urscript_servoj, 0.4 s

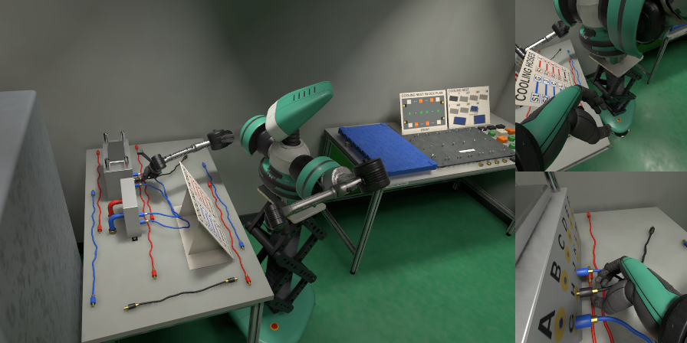R joints 18 61 -18 87 21 -92 152, 454 -602 907, 50 -28 -82, -66 -74 -15, 24, tips 14 27 124, 24 66 125, 6 66 125, -10 40 61, -22 40 54. L joints -2 132 0 117 -20 88 94, 254 291 1143, -35 20 -92, 32 94 9, 29, tips 15 -25 124, 24 -69 125, 7 -68 125, -10 -40 66, -21 -39 60. Torso joints 320. Base. Camera 977 1014 2093, -51 -65 -56, -82 57 8
servoj([0.3063, 1.0683, -0.3223, 1.5265, 0.3618, -1.6063, 2.6587]) # right
rq_move(192) # right
set_thumb([0.014, 0.027, 0.124]) # right
set_index([0.024, 0.066, 0.125]) # right
set_middle([0.006, 0.066, 0.125]) # right
set_ring([-0.010, 0.040, 0.061]) # right
set_little([-0.022, 0.040, 0.054]) # right
servoj([-0.0339, 2.2982, 0.0011, 2.0494, -0.3505, 1.5375, 1.6461]) # left
rq_move(179) # left
set_thumb([0.015, -0.025, 0.124]) # left
set_index([0.024, -0.069, 0.125]) # left
set_middle([0.007, -0.068, 0.125]) # left
set_ring([-0.010, -0.040, 0.066]) # left
set_little([-0.021, -0.039, 0.060]) # left
set_torso([0.320])
set_base([0.000, 0.000, 0.0000])

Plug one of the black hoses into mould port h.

servoj([0.2849, 1.0710, -0.3010, 1.5371, 0.3724, -1.6041, 2.6907]) # right
rq_move(193) # right
set_thumb([0.015, 0.029, 0.124]) # right
set_ring([-0.010, 0.040, 0.065]) # right
set_little([-0.021, 0.039, 0.059]) # right
rq_move(177) # left
set_middle([0.007, -0.069, 0.125]) # left
set_little([-0.021, -0.040, 0.059]) # left
